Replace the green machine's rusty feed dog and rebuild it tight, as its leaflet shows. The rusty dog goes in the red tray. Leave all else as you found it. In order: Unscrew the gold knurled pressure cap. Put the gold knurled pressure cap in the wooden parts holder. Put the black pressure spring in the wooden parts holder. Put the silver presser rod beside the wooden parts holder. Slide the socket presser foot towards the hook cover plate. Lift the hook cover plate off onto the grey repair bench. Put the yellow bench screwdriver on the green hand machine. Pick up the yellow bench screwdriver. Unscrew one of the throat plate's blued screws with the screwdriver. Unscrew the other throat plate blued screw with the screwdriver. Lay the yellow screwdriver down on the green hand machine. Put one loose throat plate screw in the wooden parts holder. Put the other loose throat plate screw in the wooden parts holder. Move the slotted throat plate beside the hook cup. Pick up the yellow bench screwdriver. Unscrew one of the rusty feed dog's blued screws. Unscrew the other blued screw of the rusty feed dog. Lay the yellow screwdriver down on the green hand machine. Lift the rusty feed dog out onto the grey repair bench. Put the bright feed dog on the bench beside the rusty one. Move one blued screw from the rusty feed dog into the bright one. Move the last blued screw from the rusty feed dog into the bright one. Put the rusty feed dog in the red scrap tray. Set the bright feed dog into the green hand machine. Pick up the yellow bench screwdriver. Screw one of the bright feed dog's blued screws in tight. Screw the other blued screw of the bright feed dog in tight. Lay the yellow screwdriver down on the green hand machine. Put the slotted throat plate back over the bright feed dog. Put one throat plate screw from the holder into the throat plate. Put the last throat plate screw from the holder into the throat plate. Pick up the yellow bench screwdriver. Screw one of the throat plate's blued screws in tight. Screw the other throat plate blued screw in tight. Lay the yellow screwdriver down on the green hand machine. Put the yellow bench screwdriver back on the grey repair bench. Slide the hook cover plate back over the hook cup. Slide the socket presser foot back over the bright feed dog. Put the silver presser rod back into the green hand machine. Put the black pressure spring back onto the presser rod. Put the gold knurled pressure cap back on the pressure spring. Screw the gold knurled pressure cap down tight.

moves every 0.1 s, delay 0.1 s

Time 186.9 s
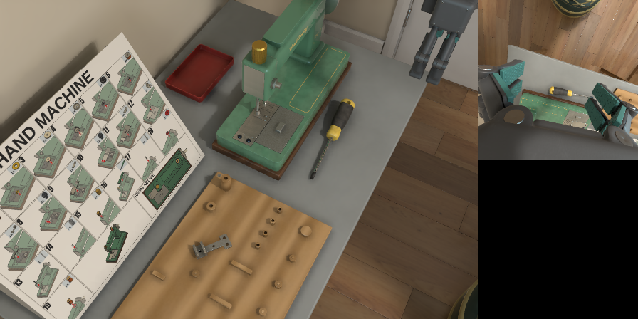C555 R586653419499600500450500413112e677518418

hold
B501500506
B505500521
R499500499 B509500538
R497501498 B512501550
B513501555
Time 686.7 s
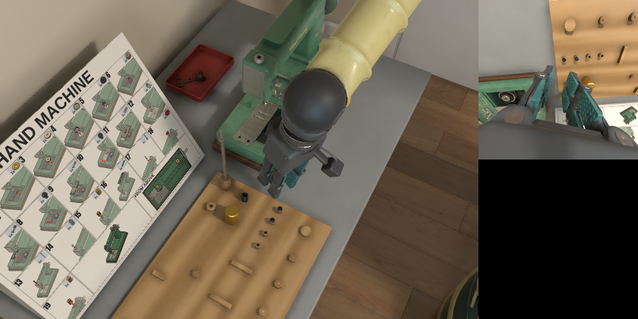C555 R513685371489599506429496430026e600600448

R488517483497479491500
R495516493499490497500
R499510498499496500500
hold
hold
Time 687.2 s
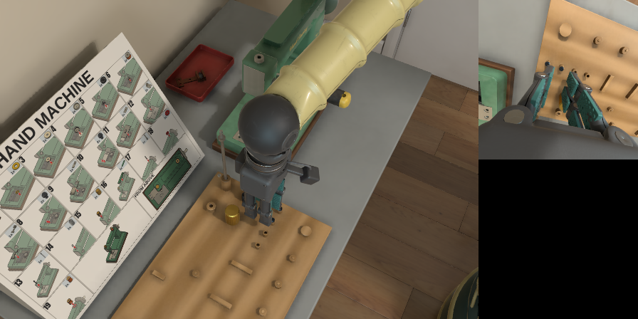C555 R509692365500600500451500413026e596609443

R500499499
hold
hold
R500506500500500500490
R499512501
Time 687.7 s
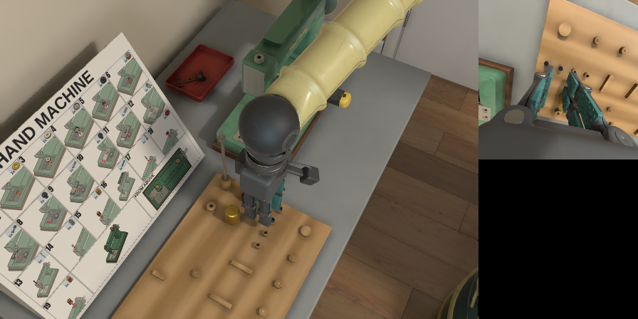C555 R509693365499600500451500413026e596609443

R499512501
R500508500
hold
hold
hold
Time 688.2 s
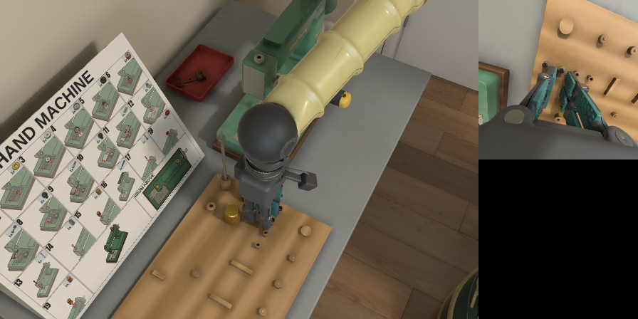C555 R508697365499600500451500413016e595611443

R500500500500500500484
hold
R501500500
hold
hold
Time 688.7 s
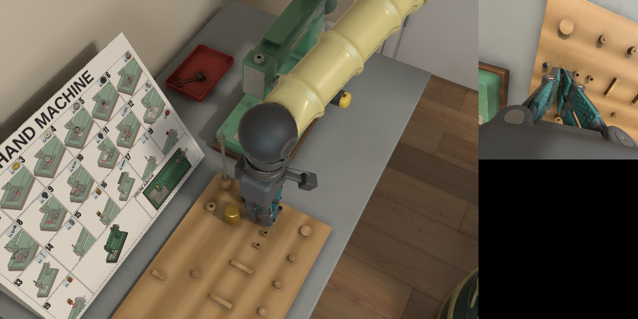C555 R508697365500600500451500413008e596611443

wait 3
R500499500
R500496500
R500494500
R500494500
hold
hold
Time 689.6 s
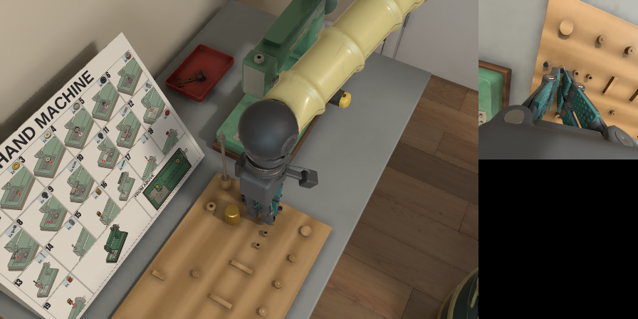C555 R508695365499600500451500413008e596610443

hold
R501490501
R501481506
R503479520
R504481535
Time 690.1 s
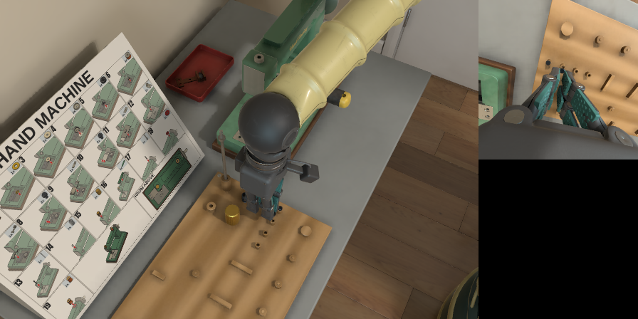C555 R509689367499600500451500413008e598607447

R501484544
R495487546
R487492545
R481497544
R480500540
